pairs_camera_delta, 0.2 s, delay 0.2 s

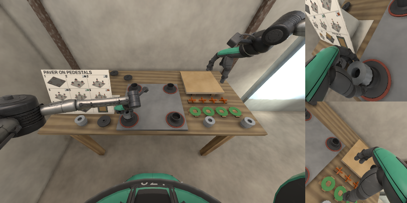R 290 -128 466, 0 66 75, -18 -74 65, 84, tips 15 -3 125, 24 96 126, 6 97 125, -10 40 66, -21 40 59. L -155 67 622, 0 66 75, 82 43 -38, 56, tips 15 -10 124, 24 -82 125, 6 -82 125, -10 -40 66, -21 -39 60. Base. Head 0 45. Camera 588, 0 -66 -75

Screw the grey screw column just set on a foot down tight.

R: position x=+0 y=+0 z=+0 thumb thumb_x=+0 thumb_y=+0 thumb_z=+0 index index_x=+0 index_y=+0 index_z=+0 middle middle_x=+0 middle_y=+0 middle_z=+0 ring ring_x=+0 ring_y=+0 ring_z=-1 little little_x=+0 little_y=+0 little_z=+0 | L: position x=+0 y=+0 z=+0 grip=-20 thumb thumb_x=+1 thumb_y=-24 thumb_z=-4 index index_x=-1 index_y=+13 index_z=-2 middle middle_x=+0 middle_y=+12 middle_z=-2 ring ring_x=+0 ring_y=+0 ring_z=-3 little little_x=+0 little_y=+0 little_z=-2 | base forward=+0 left=+0 turn_left=+0.0
